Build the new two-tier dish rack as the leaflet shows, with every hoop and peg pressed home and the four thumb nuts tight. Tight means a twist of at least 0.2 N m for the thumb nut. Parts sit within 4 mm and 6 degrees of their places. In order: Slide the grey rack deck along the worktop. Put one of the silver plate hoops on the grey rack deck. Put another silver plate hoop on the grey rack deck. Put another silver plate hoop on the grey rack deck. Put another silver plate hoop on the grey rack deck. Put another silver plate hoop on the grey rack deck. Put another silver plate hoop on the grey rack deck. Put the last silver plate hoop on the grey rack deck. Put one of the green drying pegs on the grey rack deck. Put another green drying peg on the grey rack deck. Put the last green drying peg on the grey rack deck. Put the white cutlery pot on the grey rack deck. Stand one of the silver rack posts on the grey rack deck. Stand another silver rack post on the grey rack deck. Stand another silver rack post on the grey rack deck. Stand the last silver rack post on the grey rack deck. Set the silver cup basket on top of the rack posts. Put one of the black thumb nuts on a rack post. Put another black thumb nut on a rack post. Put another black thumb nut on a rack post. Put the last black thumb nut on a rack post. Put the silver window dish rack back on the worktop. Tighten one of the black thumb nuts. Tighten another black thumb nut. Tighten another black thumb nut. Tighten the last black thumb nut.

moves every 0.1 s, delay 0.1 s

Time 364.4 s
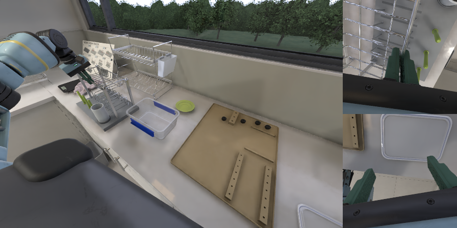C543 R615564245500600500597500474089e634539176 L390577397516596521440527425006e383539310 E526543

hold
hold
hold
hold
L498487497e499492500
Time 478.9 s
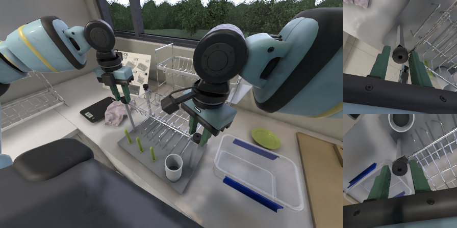C543 R519568299500600500435500576033e588521264 L453569345500600500600500491033e385529310 E526543

R500500500500445500500e499508503 L500499500500445500500
R500500500500445500500 L500500500499444500500e500497499
R501500500500444500500 L499500500500444500500
R500500500500444500500 L500499500500444500500
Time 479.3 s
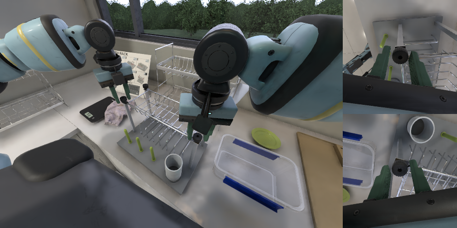C543 R519568298500600500400500501033e588526265 L453569345500600499572500569033e385527310 E526543

R500500500500444500500e499508502 L500500500500444500500e500498499
R500500500500452500500 L500500500500452500500
R500500500500469500500 L500500500500469500500
R500500500500484500467 L500501500500484500467
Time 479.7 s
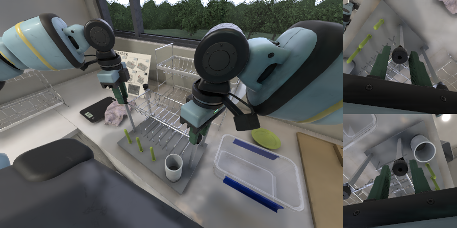C543 R519568298500600500430500428033e587530266 L452569345500600500500500600033e385527309 E526543

L500500500500494500500
R500500500500499500500
hold
hold
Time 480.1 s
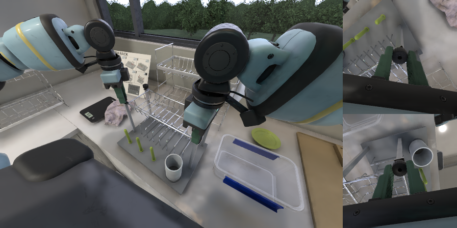C543 R519568298500600500442500419023e587531267 L452569345500600500485500599025e385527309 E526543

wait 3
R500501500500524500500e502482495 L500501500500523500500
R500501500500547500500e503477493 L500501500500547500500
R500502500500555500500 L500501500500555500500
R500502500500556500500e500489496 L500501501500556500500e502500501
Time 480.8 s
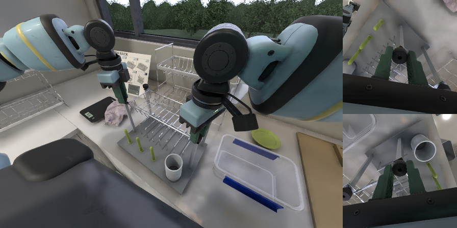C543 R519568298500600500417500444023e588525265 L453569345500600500521500598025e385527310 E526543

R500502501500556500500 L500501501500556500500
R501502500500555500500e500489496 L500501500500555500500
R501502500500556500500 L500501500500556500500
R501502500500558500500e500488495 L500501500500558500500e499501500
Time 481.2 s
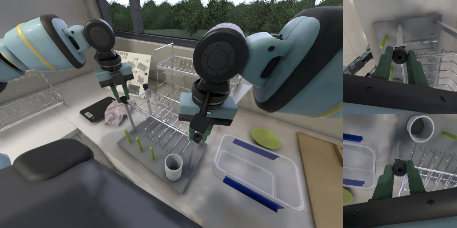C543 R519568298500600500403500526023e588520264 L453569345500600500587500549025e385528310 E526543

R500502500500556500500 L500501500500556500500
R500502500500553500500 L500501500500553500500
R500502500500552500500 L500501500499552500500
R500502501500553500500 L500501500499554500500e502499501
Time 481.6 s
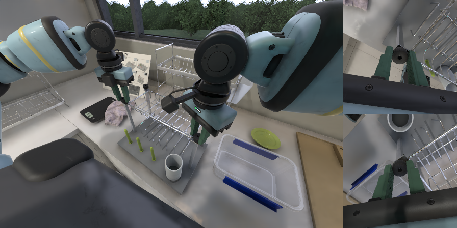C543 R519568299500600500456500590023e587516262 L453569345500600500594500467025e385529310 E526543

R500502501500555500500 L500501500500556500500
R500502501500556500500e496486495 L500501500500556500500
R500502500500556500500 L500501500500555500500
R500502500500555499500 L500501500500555500500
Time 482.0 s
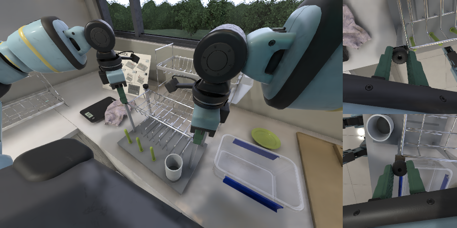C543 R519568299500600500537500593023e586510260 L453569345500600500538500407025e385529310 E526543

R501502500500555499500e494484494 L500501500499556500500e500500499
R501502500500556500500 L500501500499556500500
R501502500500556500500e492482492 L500501500500556500500
R500502500500555499500 L500501500500556500500
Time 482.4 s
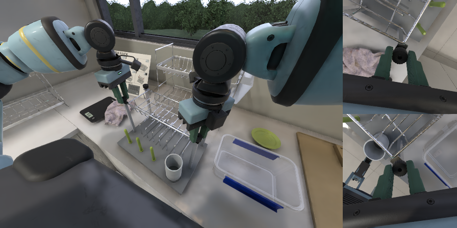C543 R519568299500600500594500533023e584504257 L453569345500600500455500410025e385530311 E526543

R500502500500555499500 L500501500499555500500
R500502500500556500500e489482492 L500501500499555500500e501500499
R500502500500556500500 L500501500500556500500
R500502500500555500500e485482491 L500501500500556500500
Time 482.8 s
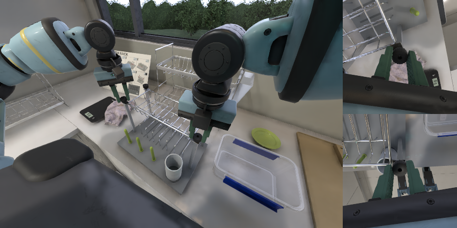C543 R519568299500600500587500450023e580496254 L453569345500600500403500475025e385531311 E526543

R500502500500555500500 L500501500500555500500
R500502500500543500500 L500501501500543500500
R500502500500526500514e498499499 L499501501499526500515e500498499
R500502500500513500510 L500501501499513500508
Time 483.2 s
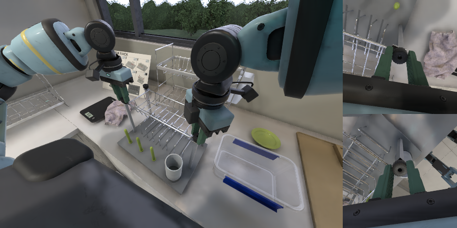C543 R519568298500600500523500403023e574489250 L453569345500600500416500554025e386532311 E526543

R500501500 L500501500
hold
R499499500500499500500
R500500500500483500500e513515509 L500500500500483500500
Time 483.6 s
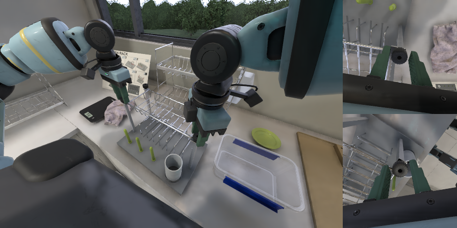C543 R519568298500600500516500401033e574489250 L452569345500600499420501560033e385531311 E526543

R500501500500460500500 L500501500500460500500
R501501501500447500500 L501501501500447500500
R500500501500444500500 L500500500500444501500
R499500500500445500500e509517508 L499500500500445501500e499497500
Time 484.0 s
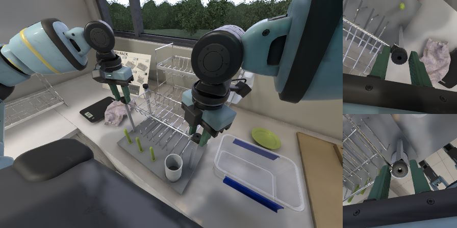C543 R519568298500600500562500422033e580497254 L452569345500600499401501513033e385531311 E526543

R500501500500445499500 L500500500500445500500
R500501500500444499500e506515507 L501500500500444500500
R500501500500445500500 L501500500500444500500
R500500500500445500500 L500499500500445500500
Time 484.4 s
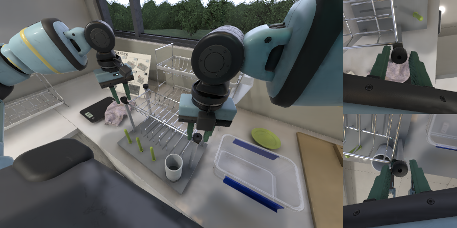C543 R519569299500600500600500495033e584505258 L453570345500600500425500434033e385531311 E526543

R500500499500444500500e504514506 L500500500500445500500e500496498
R500499499500444500500 L500500500500444501500
R500500500500445499500 L500500500499444501500
R500501500500445499500e501512505 L500500500499445500500
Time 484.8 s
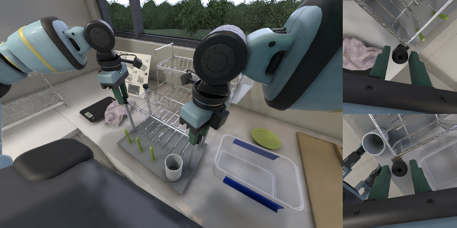C543 R519568298500600501569500572033e587512261 L453569345500600500500500400033e385530310 E526543

R500500500500447500500 L500500500500447500500
R500499500500449500500e501506502 L499500500500448500500e499496498
R500501500500447499500e500505502 L500501500500447500500
R500500500500445499500 L500499500500446500500
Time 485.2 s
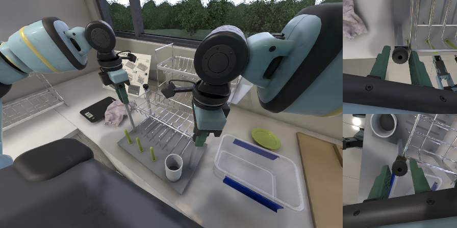C543 R519569299500600500495500600033e588517262 L453570345500600499574499432033e385529310 E526543

R500501500500445500500e501512504 L500500501500445500500
R500501501500445500500 L500500501500444500500
R500500500500444500500e500509503 L500500500500444500500
R500500500500444500500 L500500499500445500500
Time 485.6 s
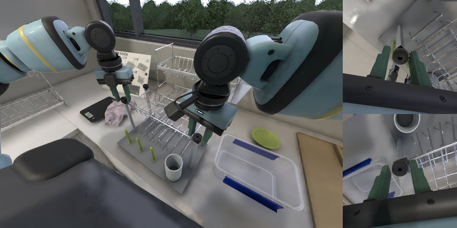C543 R519569299500600501422500562033e588522264 L453569345500600500599500510033e385528310 E526543

R500499500500445500500 L500500500500445500500e499496498
R500500500500445500500 L500500500499444500500
R500500500500444499500e500508502 L500499500499444500500
R500500500500444499500 L500500500500445501500
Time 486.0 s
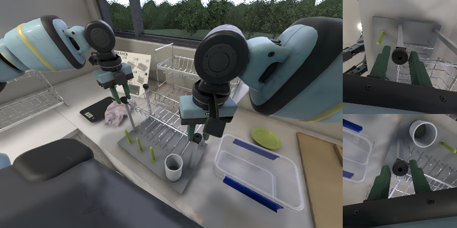C543 R519568298500600500402500482033e588527265 L453569345501600500558500582033e385527309 E526543

R500500500500451500500 L500500499500451501500
R500501500500467500500 L500500499500467500500
R500500500500483500467 L500500500500482500467
R500500500500493500500 L500500500500493500500
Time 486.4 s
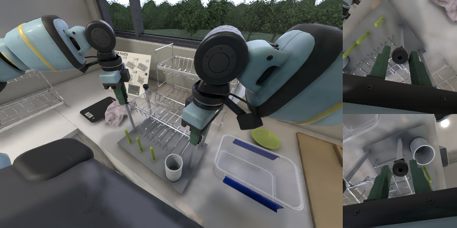C543 R519569299500600500437500423033e587530266 L453569345500600499492501600033e385527310 E526543

hold
L500500500
hold
hold
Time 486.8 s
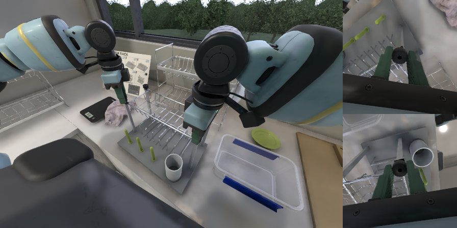C543 R519569299500600500442500419024e587531267 L453569345500600500485501599025e385527310 E526543

hold
hold
hold
hold
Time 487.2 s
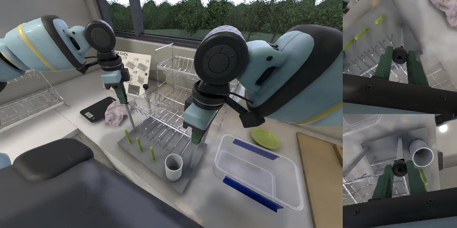C543 R519569299500600500442500419024e587531267 L453569345500600499486501599025e385527310 E526543

R500501500500524500500e501493498 L500501500500523500500e500498499
R499501500500548500500e502479494 L500502500500547500500
R500501500500556500500e502477493 L500502500500556500500
R500502500500557500500e502483494 L500502500500558500500
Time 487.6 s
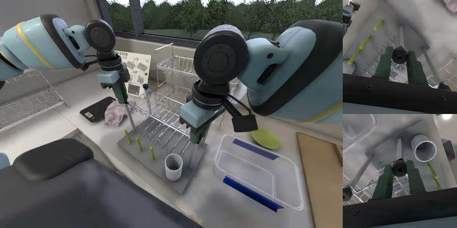C543 R519569299500600500411500454024e588524265 L453569345500600500531500595025e385527310 E526543

R501502501500557500500 L500502500500558500500
R500502501500556500500e500489496 L500502500500556499500
R500502501500554500500 L500502500499554499500
R500502500500552500500 L500502500499552500500
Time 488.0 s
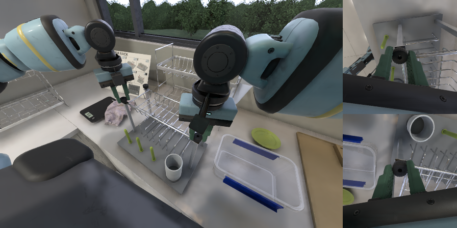C543 R519568299500600500404500528024e588519263 L453569345500600500588500547025e385528310 E526543

R500502500500552500500 L500502500500552500500e500501500
R500501500500554500500 L500502500500554500500
R500501501500555500500 L500502500500556500500
R500501501500556500500e498487495 L500502501500556500500
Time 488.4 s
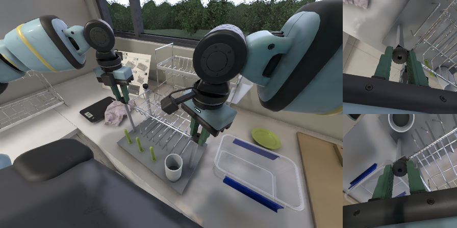C543 R519568298500600500454500589024e587515262 L453569345500600500595500469025e385528310 E526543

R500501500501556500500 L501502501499556500500e501500501
R500501500501555500500 L501502500499556500500
R500501500500555500500e496485494 L500502500500556499500
R500502501500556500500 L500502500499555499500
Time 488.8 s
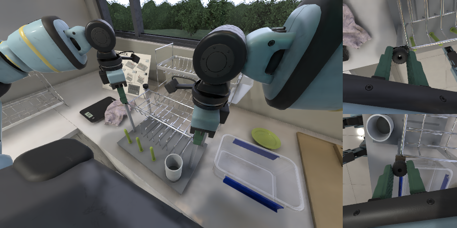C543 R519568298500600500537500593024e586510260 L453569345499600500538500408025e386529311 E526543

R500502500500556499500 L500502500499555500500
R500502500500555500500e492483493 L500502500500556500500e499501500
R501502500500555500500 L499502500499556500500
R501502500500556500500e491483492 L499502500499556500500
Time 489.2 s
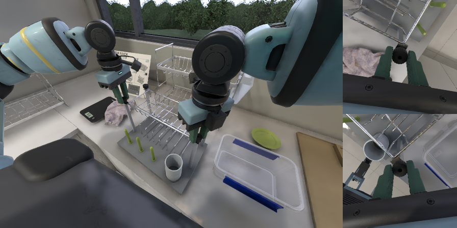C543 R519569299500600500594500533023e583503257 L453569345500600500456500410025e385530311 E526543

R500501500500556500500 L499502500499556500500
R500502500500555500500e487482492 L500502500500556500500e500500500
R500502500500555500500 L500502500500555500500
R500502500500556500500e485483491 L500502500499555500500
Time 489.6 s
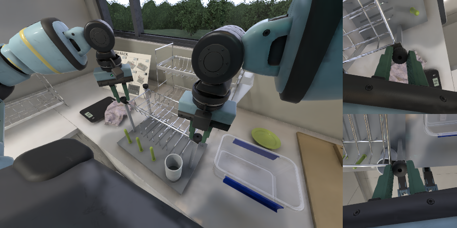C543 R519569298500600500587500451023e579495253 L452569345500600500403500475025e385531311 E526543

R500502500500555500500 L500502500499555500500
R500501500500543500500 L500502500500544500500
R500501500500526500515e497498499 L500502500500527500515e499499499
R500501500500513500509 L500502501500513500508
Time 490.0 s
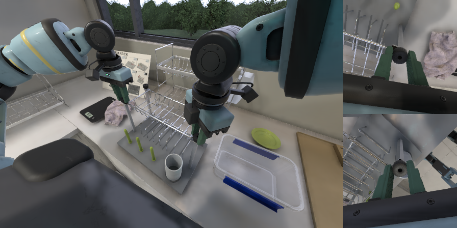C543 R519568298500600500527500404023e573488249 L452569345500600500413500550025e386532311 E526543

L500500501
hold
R499500500
hold
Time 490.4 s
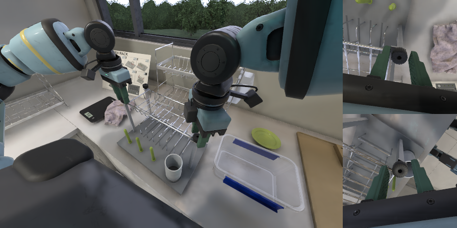C543 R519569298500600500516500401038e573488249 L452569345500600500420500560033e385532311 E526543

R500501500500500500504
hold
R500500500500499500500 L500500500500499500500
R500500500500482500500e517519511 L500500500500483500500
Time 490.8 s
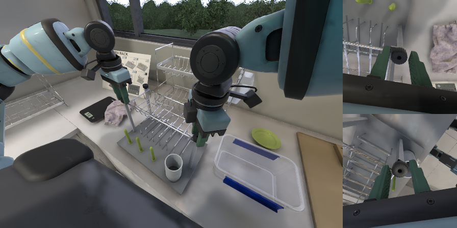C543 R519569298500600500516500401032e573488249 L452570345500600500420500560033e385532311 E526543

R500500500500460500500e527534519 L500500500500460500500
R501500501500449500500 L501500500499448500500
R500500501500445500500 L501500500499445500500
R499500500500444499500e508518509 L499500500500444501500e500497500
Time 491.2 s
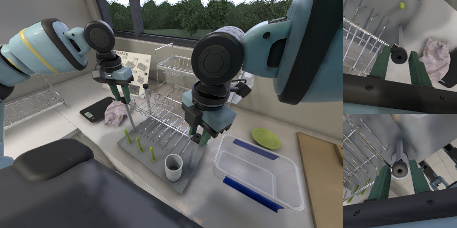C543 R519569298500600500562500421032e581499255 L452569345500600500401501513033e385531310 E526543

R500500500500445499500 L499500500500444501500
R501500500499445500500e506516507 L501500500500445500500
R501501500499444500500 L501501500500445500500
R500500500500444500500e504514505 L500500500500444500500e500496500
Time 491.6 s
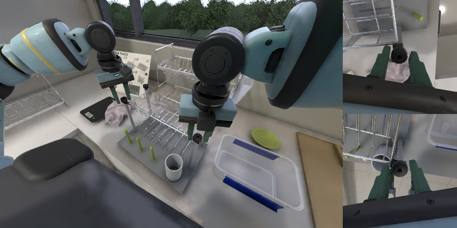C543 R519569299500600500600500495032e585507259 L453570345500600500425500434033e385531311 E526543

R499500500500445500500 L500500500500444500500
R499500500500445500500 L500499500500445500500
R500501500500444500500e502513505 L500500500499445501500
R501501500500445499500 L500500500499445500500
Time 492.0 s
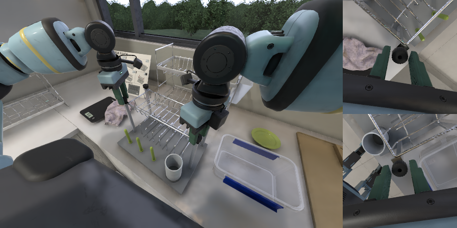C543 R519569299500600500569500572032e587514262 L453570345500600500500500400033e385530310 E526543

R500500500500447499500e501507503 L500500500500446500500e499497498
R499500500500448500500e501504501 L499501500500448500500
R500500500500448500500 L500500499500448500500
R500500500500446500500e501511503 L500500499500446500500e500497499
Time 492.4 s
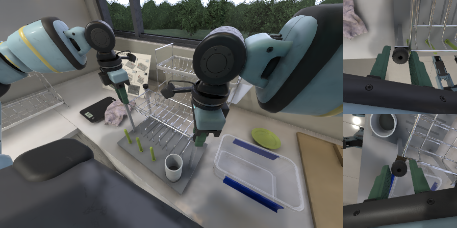C543 R519569299500600500494500600032e587517263 L453569345500600500574500432033e385529310 E526543

R500500500500444500500 L500500500500445501500
R500500500500444500500 L500500500500444500500
R500501500500444500500e500510503 L500501500500443500500e500497499
R499500501500443500500 L500500501500442500500
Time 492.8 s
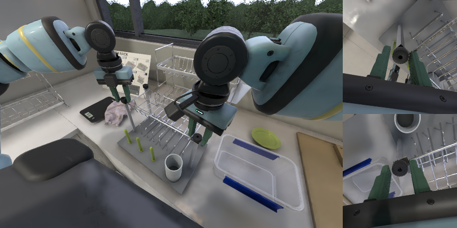C543 R519569299500600500422500562032e588523264 L453570345500600500600500510033e385529310 E526543

R500499500500443500500 L500499501500443500500
R500500500500444500500e500507502 L500500500500444500500
R500500500500444500500 L500500500500444500500e500497499
R500499500500444500500 L500500500500444500500
